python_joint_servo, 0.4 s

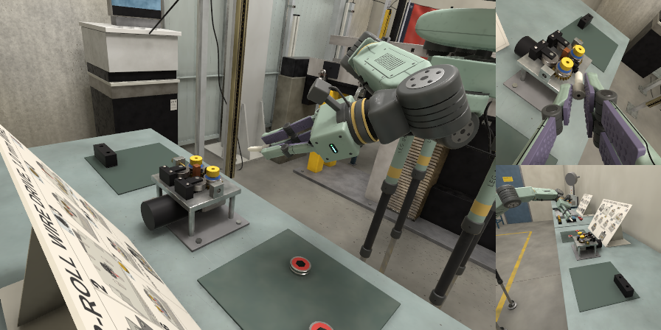R joints 27 117 -101 80 -113 115 84, 846 -70 195, 23 -83 -51, -77 -48 42, 13. Torso joints 619. Base. Camera 1205 274 390, -60 -68 -43, -78 63 9
arm.servo_j([0.478, 2.050, -1.764, 1.403, -1.981, 2.005, 1.461])
arm.gripper.move(0.013)
torso.move(0.619)
base.move(0.000, 0.000, 0.000)

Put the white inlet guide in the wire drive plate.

arm.servo_j([0.136, 1.960, -2.148, 0.942, -1.994, 2.012, 1.485])
arm.gripper.move(0.000)
torso.move(0.617)
